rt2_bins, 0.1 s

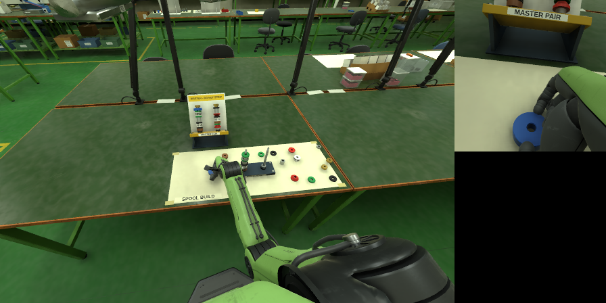R 587 -100 2, 19 40 -90, 90 -43 0, 23, tips 16 20 106, 17 73 107, 7 44 72, -10 40 63. Base. Head -18 48. Camera 125 -25 663, 64 -21 -74, -31 -95 0

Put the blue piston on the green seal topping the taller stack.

0 128 128 132 128 128 128 233 128 128 128 128 128 128 128 128 127 128 128 126 128 128 128 128 128
